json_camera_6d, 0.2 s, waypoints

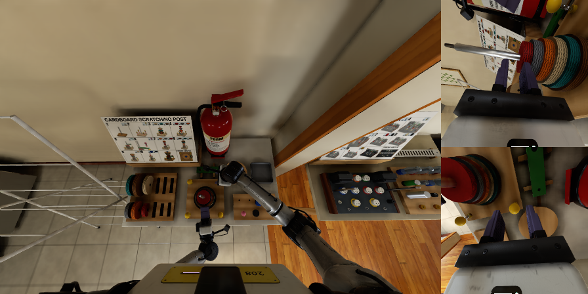R -6 162 774, -34 32 88, 7 -93 36, 42. L -78 311 735, -13 -93 35, 0 35 94, 24. Base. Head 0 69. Camera 913, 0 -36 -93
{"right": {"position": [-0.006, 0.162, 0.774], "rotation": [-0.938, -0.182, -0.296, 0.066, -0.930, 0.363], "gripper": 0.042}, "left": {"position": [-0.078, 0.311, 0.735], "rotation": [0.992, -0.118, 0.044, 0.000, 0.354, 0.935], "gripper": 0.024}, "base": [0.000, 0.000, 0.000], "head": [0.001, 1.201]}

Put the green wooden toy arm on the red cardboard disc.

{"right": {"position": [-0.036, 0.145, 0.812], "rotation": [-0.937, -0.191, -0.293, 0.079, -0.931, 0.357], "gripper": 0.054}, "left": {"position": [-0.078, 0.312, 0.735], "rotation": [0.993, -0.114, 0.043, 0.001, 0.361, 0.933], "gripper": 0.024}, "base": [0.000, 0.000, 0.000], "head": [0.006, 1.201]}
